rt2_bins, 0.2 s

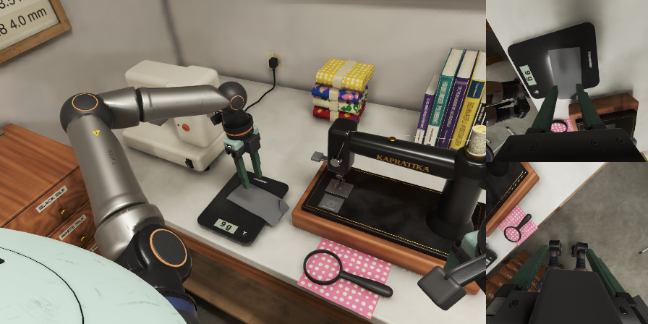R 409 37 1030, 0 0 -100, 0 -100 0, 80. L 258 549 850, 5 -9 -99, 81 59 -1, 36. Camera 178 -86 1468, 8 75 -66, 97 -22 -14

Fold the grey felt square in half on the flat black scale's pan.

0 128 128 128 128 128 128 0 121 138 104 128 128 128 139
